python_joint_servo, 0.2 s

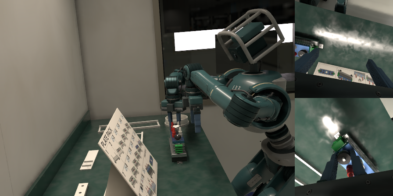R joints 99 31 -87 112 -80 94 -161, 386 -80 894, 0 0 -100, -89 46 0, 28. L joints 111 59 -80 126 -64 105 -108, 320 216 982, 0 0 -100, -1 100 0, 110. Torso joints 260. Base. Camera 461 1409 1365, 3 -98 -21, -100 -1 -8
right.servo_j([1.729, 0.548, -1.526, 1.958, -1.394, 1.635, -2.815])
right.gripper.move(0.028)
left.servo_j([1.940, 1.027, -1.398, 2.202, -1.113, 1.837, -1.880])
left.gripper.move(0.110)
torso.move(0.260)
base.move(0.000, 0.000, 0.000)

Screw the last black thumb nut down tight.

right.servo_j([1.731, 0.548, -1.529, 1.958, -1.393, 1.633, -2.745])
right.gripper.move(0.000)
